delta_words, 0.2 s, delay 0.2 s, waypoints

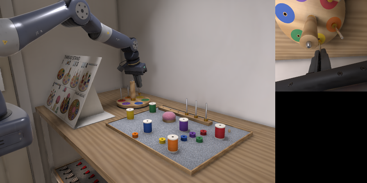R -4 244 1097, 17 95 26, -83 0 56, 4. Base. Camera 333, -1 25 97, 100 5 0

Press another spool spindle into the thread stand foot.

R right 1 down 1 close 4 B499501500
